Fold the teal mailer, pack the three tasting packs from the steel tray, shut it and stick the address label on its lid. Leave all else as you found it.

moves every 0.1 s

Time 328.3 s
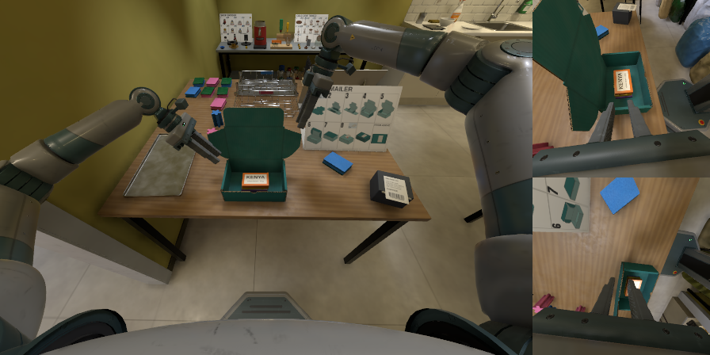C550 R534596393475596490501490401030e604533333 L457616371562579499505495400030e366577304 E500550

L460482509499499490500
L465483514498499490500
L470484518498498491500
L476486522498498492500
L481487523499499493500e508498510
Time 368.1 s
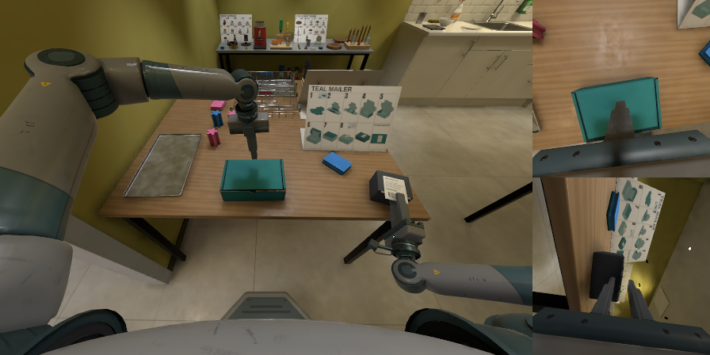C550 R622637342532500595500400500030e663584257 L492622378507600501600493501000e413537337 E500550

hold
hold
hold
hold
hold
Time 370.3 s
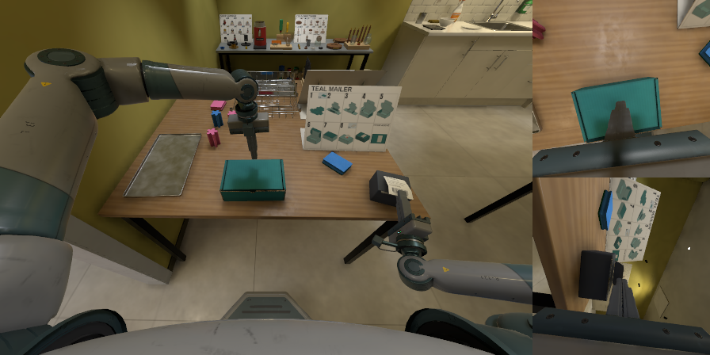C550 R622630342532500595500400500000e665579255 L492622378507600500600493501000e413537337 E500550

R499493499
R498488499
R497484499
R495484499
R489485500500499500500
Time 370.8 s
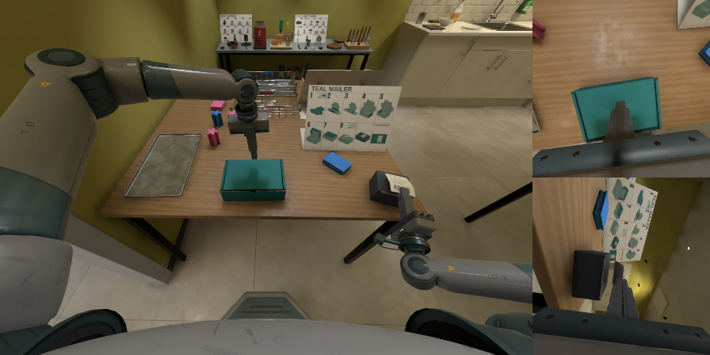C550 R621625342532500595500400500000e666577254 L492622378507600500600493501000e413537337 E500550

R483488501500498500500
R476491502
R472494502501498500500
R467495503501497500500e491519519
R463496504
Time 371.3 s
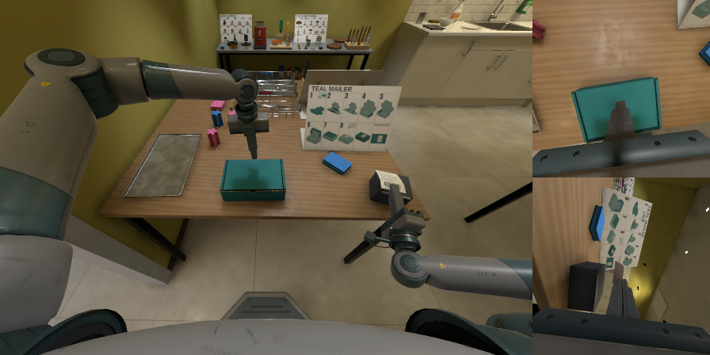C550 R610622343528500596500400500000e664582258 L492622378507600500600493501000e413537337 E500550

R457496504500496500500
R453498504500496500500 L499499499
R451499503500496500500
R451499503500496500500e475532530
R451499504500496500500
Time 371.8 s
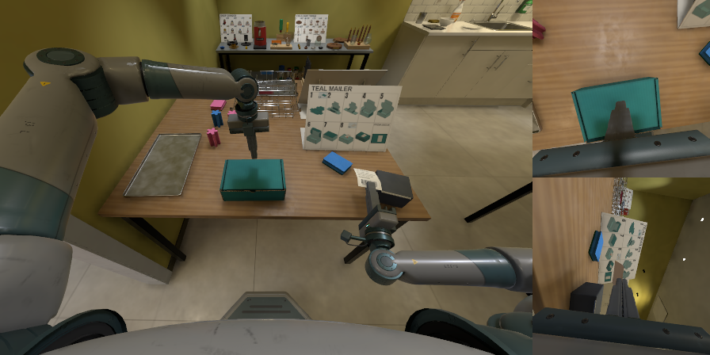C550 R590622345523500597500400500000e656595269 L492621378507600501600493501000e414537337 E500550

R451499505501496500500
R452500504501495500500e471534520
R452500504500496500500e470535515
R451499504500495500500e468539510
R449499505500496500500e464539510
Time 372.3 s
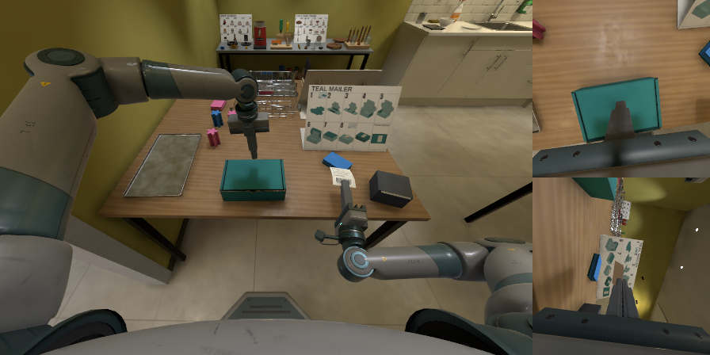C550 R569622347517500599500400500000e643610278 L492621378507600501600493501000e414537337 E500550

R449500506500495500500e463540506
R450500508501496500500
R450502508500495500500
R449501509500496500500
R448501509500495500500
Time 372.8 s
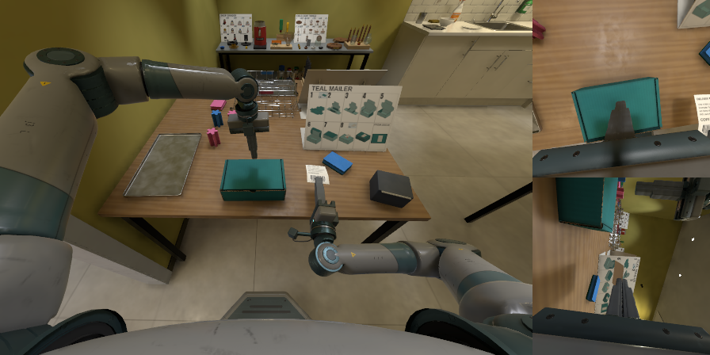C550 R547623351511500599500400500000e626625283 L492621378507600501600493501000e414537337 E500550

R449500509500495500500
R451500507500495500500e461513519
R453500506500496500500
R455500506500496500500
R457501506500496500500e464508516
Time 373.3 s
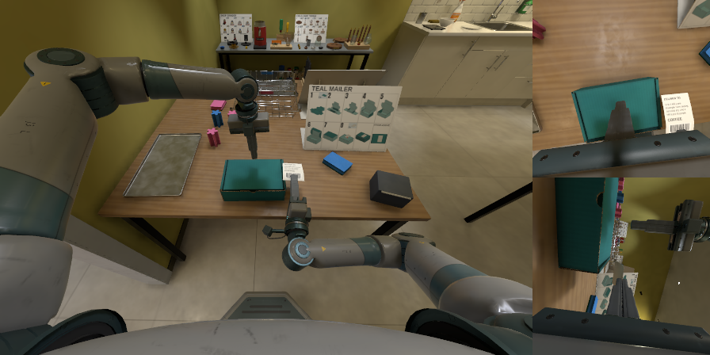C550 R526623355505500600500400500000e608633290 L492622378507600501600493501000e414537337 E500550

R458501506500496500500
R459502506
R460502507500497500500
R462502507500497500500e469502511
R467502506500497500500
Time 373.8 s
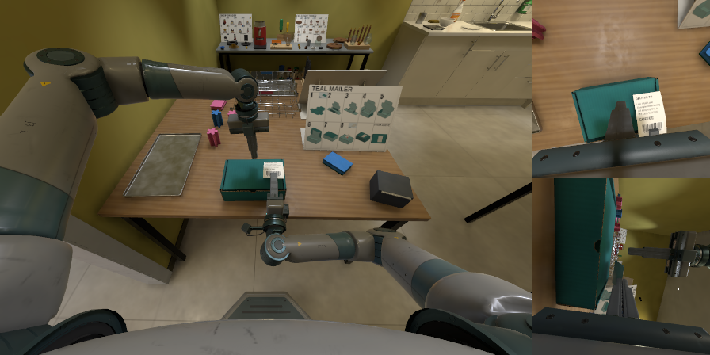C550 R509625358501500600500400500000e593636296 L492622378507600501600493501000e414537337 E500550

R472502505500497500500
R476504503
R479504502
R481504501500499500500
R484503501
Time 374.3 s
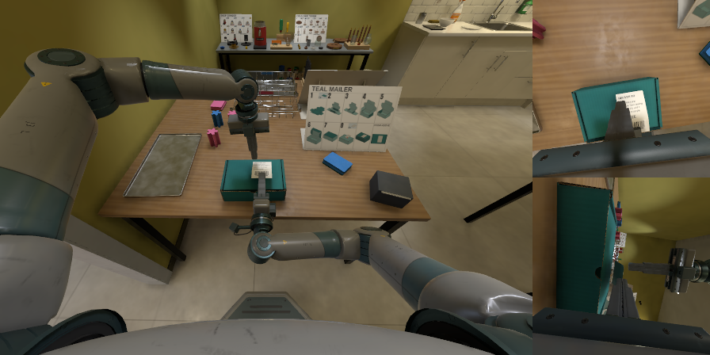C550 R498627360499500600500400500000e584637297 L492622377507600500600493501000e414537337 E500550

R488502500500499500500e491499505
R493501500 L500499499
hold
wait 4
R501499499
hold
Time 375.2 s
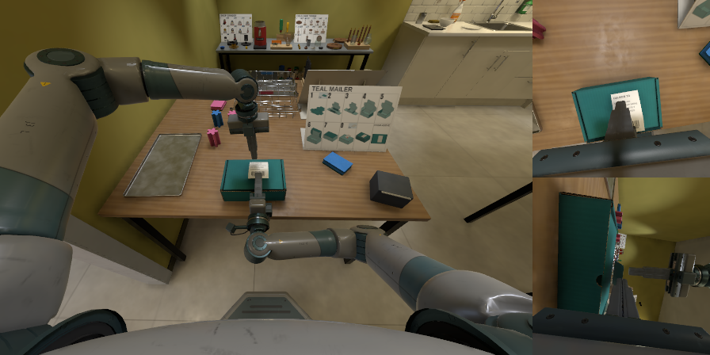C550 R496627360498500600500400500000e581637298 L492622377507600500600493501000e414537337 E500550

hold
R501501499 L502501499500500501500
R501503499 L503504499500500502500
R501505499 L504506499500500503500
R500505499499500500500 L504507499500499503500
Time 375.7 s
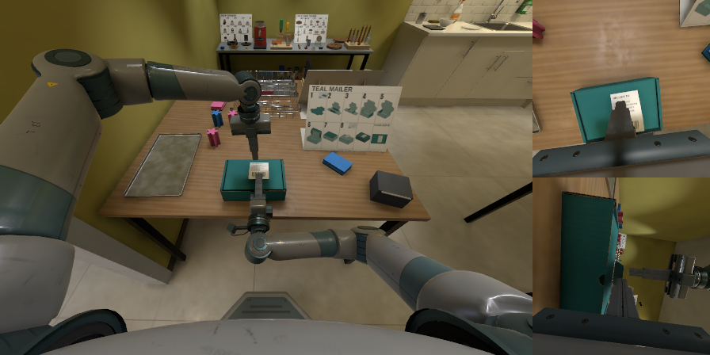C550 R496629360498500600500400500000e581637298 L493623378505600500600495501000e416537337 E500550

R500505499497500500500 L504507500500499503500
R499505498495500500500 L505507499
R500505498493500500500 L505506499501500503500
R500505498492500500500 L504506499
R500505499492500499500 L503508499500500502500
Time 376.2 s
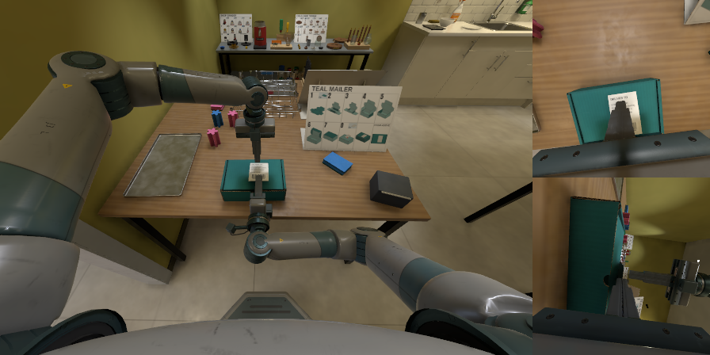C550 R496631360498509600500400509000e581638297 L495627378501600501600499501000e420538339 E500550

R500505499492500499500 L501510498
R500504498493500500500 L500512498
R500503497493500500500 L499513498
L499512498
L500511499e503505501
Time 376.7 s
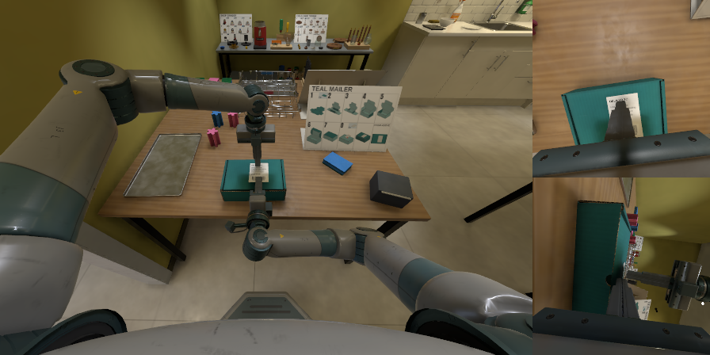C550 R496633359498519598500402519000e580638297 L495632377500600500600500501000e421542339 E500550

L500509500
L501507500
L501505499
L501504499
L500503499
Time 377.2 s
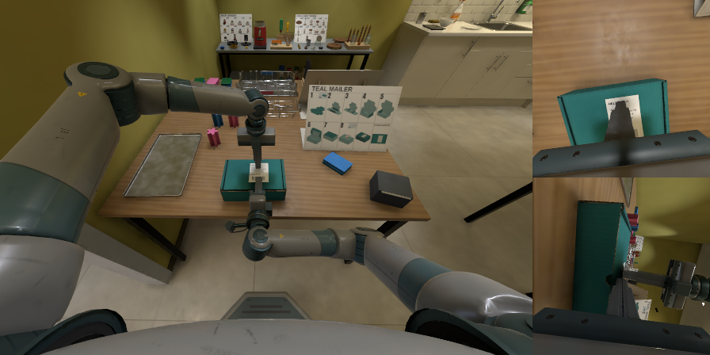C550 R496633359498519598500402519000e580638297 L495635378500600500600500501000e422543340 E500550

hold
hold
R501497500500500500514
R501496500500500500510
R501495499
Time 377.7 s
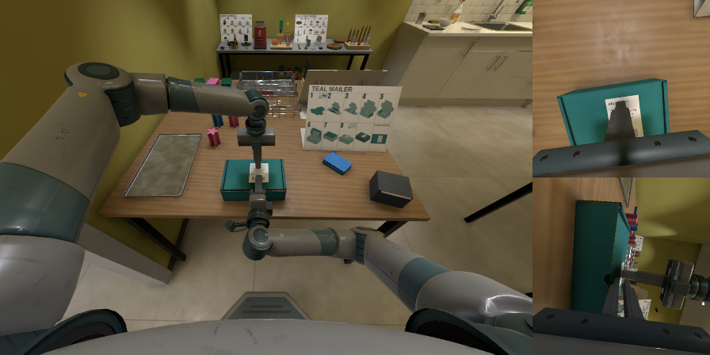C550 R496632360498519598500402519010e580638298 L495635378500600500600500501000e422543340 E500550

R501497497
R501496493
R500497488
R499496483e497508490
R500496480e495514481
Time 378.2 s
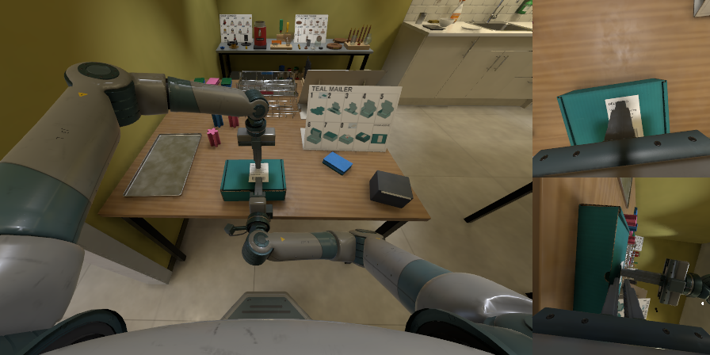C550 R496631355498519598500402519010e579639296 L495635378500600500600500501000e422543340 E500550

R500494477e493518473
R501493475500500500500e493520468 L500501499
R504493475e496519465 L500498498
R509494476500499500540e502517466 L500494497
R516493478499499500540 L500493493
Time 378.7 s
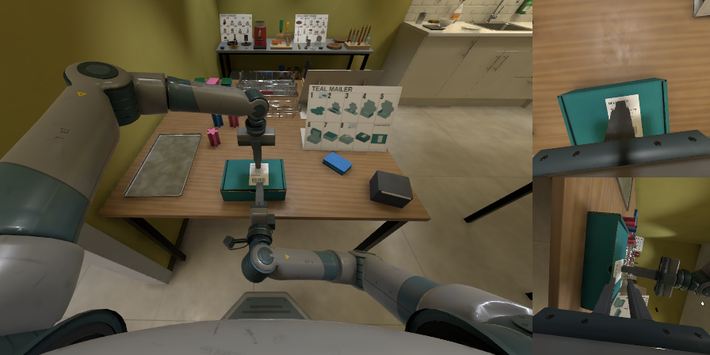C550 R498629345497520598499402520043e577647282 L495635377500600500600500501000e422543340 E500550

R521491479499498500533 L501492489
R523491481499498500500 L501495484
R521492483499498500500e520503482 L501497481
R519493488499498500500e516505478 L501501482
R517493491499498500500 L500504485
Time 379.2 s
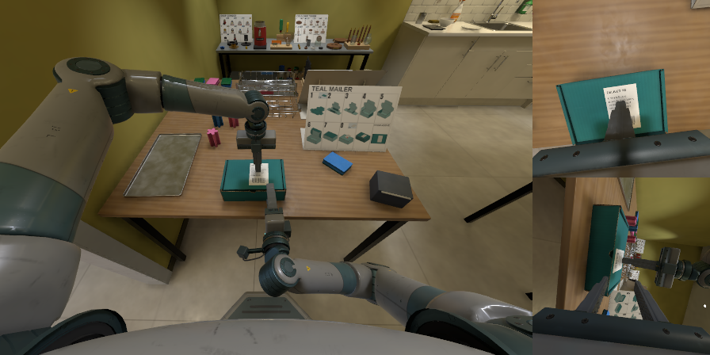C550 R507625338494522597499403522060e585650274 L495633371500600501600500501000e420541339 E500550

R516493493 L500507490
R516493494499499500500 L500509494
R516495495499499500500 L500507496
R515496496499499500500 L500503496
R510498497
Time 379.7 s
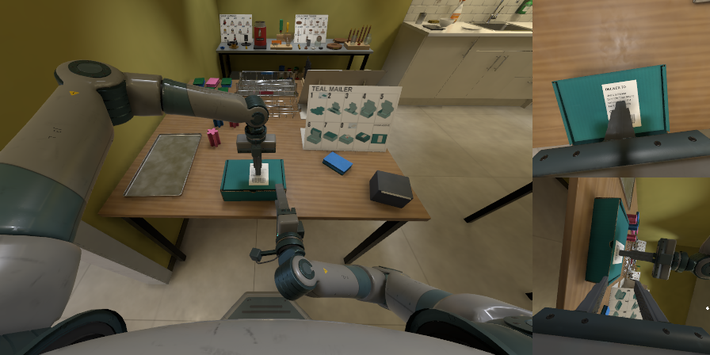C550 R514623336492524597498403524060e592649271 L495636369500600501600500502000e419542339 E500550

L500502496
L500498497
L499495495
L499493492
L499492489
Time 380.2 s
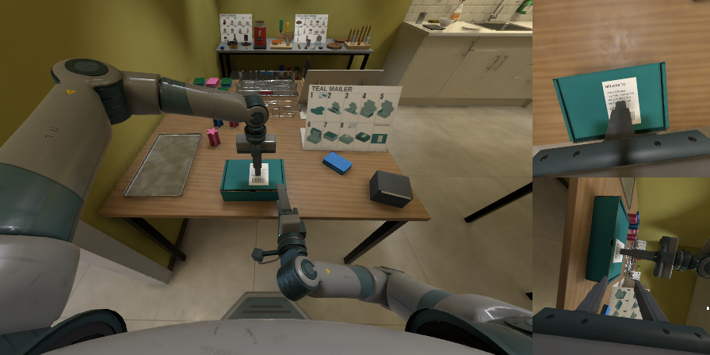C550 R515623336492524597498403524060e593649271 L495634367500600500600500501000e419541339 E500550

L500494483
L501497479e498495499
L501502480
L500505485
L499508491
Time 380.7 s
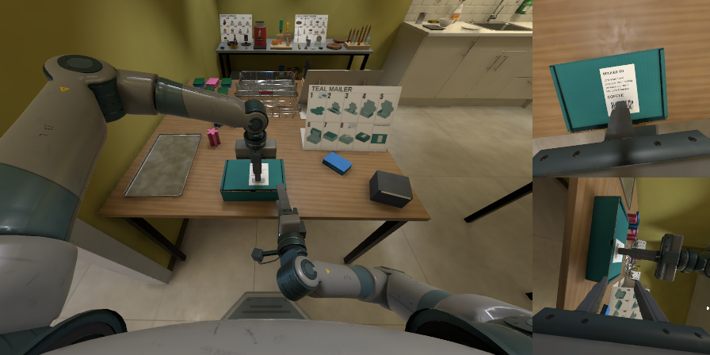C550 R515623336492524597498403524060e593649271 L495635360500600501600500501000e417540338 E500550

L500508494
L500506496
L500504497
L500504497500500500500
hold
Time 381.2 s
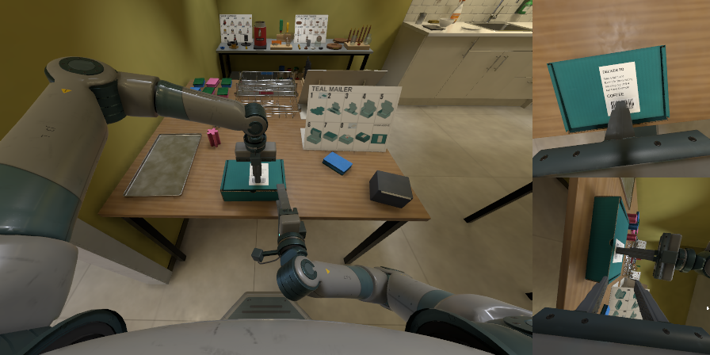C550 R515623336492524597498403524060e594649271 L495636360500600502600500502000e417541339 E500550

hold
hold
hold
R504499500 L500497497
R507500501501501500500 L499490497
R512500502502502500500 L497481497
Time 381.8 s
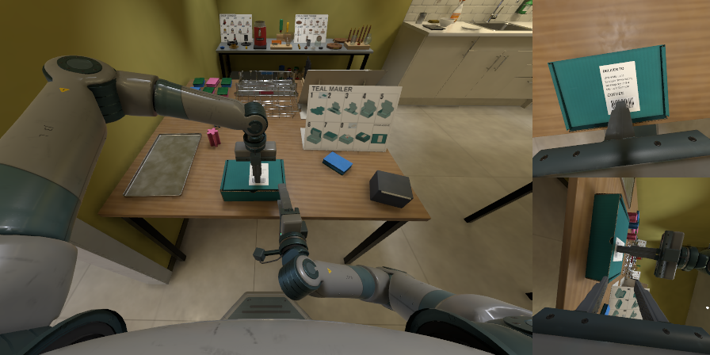C550 R516623336492524597498403524060e595648271 L495634359500600501600500502000e417540338 E500550

R515499502503503500500 L494474498500500499500
R520499503503503500500 L488470497501500498500
R524500504503504500500 L482467496502500497540e474480489
R529500506504504500500 L477464495502500497540
R532499506504505500500e529489496 L472464495503500496540
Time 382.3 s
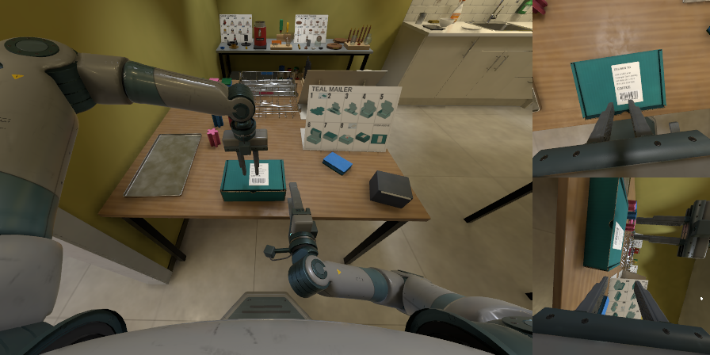C550 R526624339498519598500402519060e603646268 L488621358504600503600496501043e408533334 E500550

R534499506504505499500 L467468494503501495527
R534499507505506499500 L462473494503501495500
R534500508505506500500 L458475494503501495500
R533501508505506500500e527486494 L456475492504500494500e448493467
R531500508504506500500 L456476492504500494500
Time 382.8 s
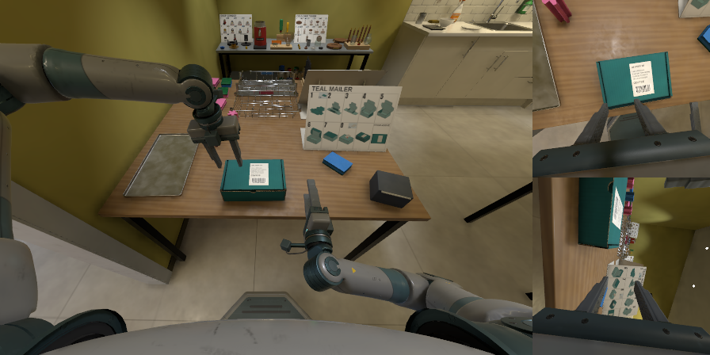C550 R541624342506512599501401512060e616641265 L471609355513599509599487500060e386528322 E500550

R528499507504505500500 L458478493504501495500
R523500506503504500500 L462483495503501496500
R520501505503503500500 L467487497502501496500
R516501505502503500500 L470490497502500497500
R512500504 L472492497501500498500
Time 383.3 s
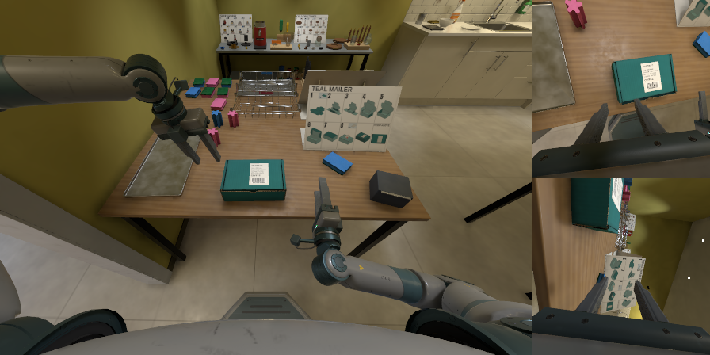C550 R551624346511508599501400508060e624636263 L455602354519597514598481498060e368529307 E500550

R507499502501502500500 L477494498501500498500
L482496499
L489497500
hold
hold
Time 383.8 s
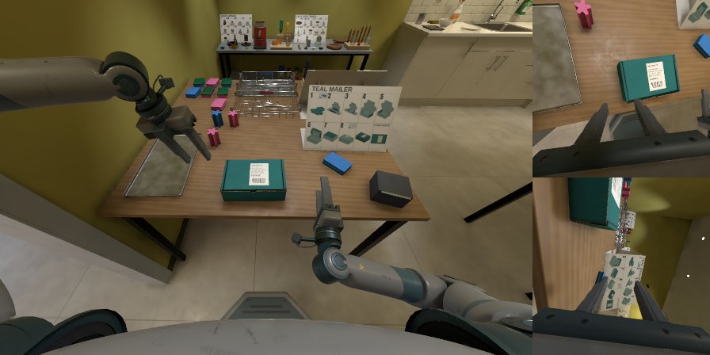C550 R552624346513507599501400507060e625636263 L449601354521597514598479498060e362531301 E500550

L501499499
L501499499501500500500
hold
hold
hold
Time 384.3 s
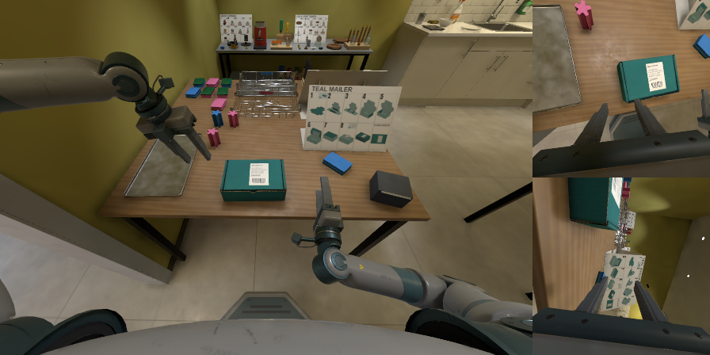C550 R552624346513507599501400507060e625636263 L449601354521597515598479498060e362531301 E500550

hold
hold
hold
hold
hold
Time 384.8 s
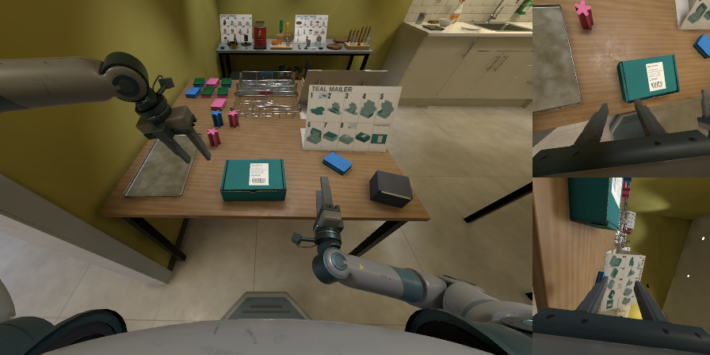C550 R552624346513507599501400507060e625636263 L449601354521597515598479498060e362531301 E500550

hold
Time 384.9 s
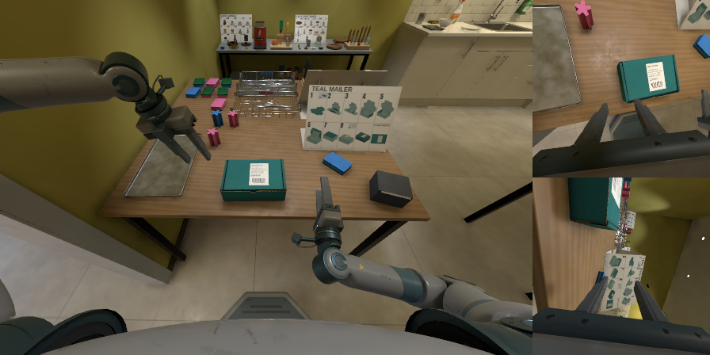C550 R552624346513507599501400507060e625636263 L449601354521597515598479498060e362531301 E500550

hold
hold
hold
hold
hold
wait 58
done
